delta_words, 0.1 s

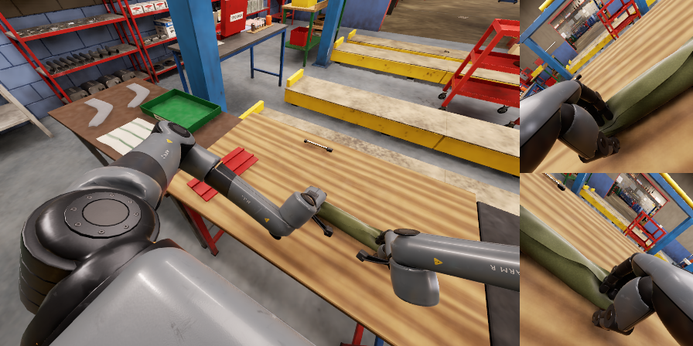R 370 600 202, 9 99 13, 58 -16 80, 28, tips 17 24 124, 26 69 125, 6 69 125, -15 69 121. L 192 599 344, 10 99 14, -58 17 -79, 28, tips 17 -25 123, 26 -69 124, 6 -69 124, -13 -40 67. Base. Camera 622, 0 76 65, 100 0 0

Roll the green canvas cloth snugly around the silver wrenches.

R down 2 tipaway 0 close 1t500500499i500499499m500500500r500500500 L down 2 tipaway 0 open 1t500500500i500500500m500500500r500500500 B500500500
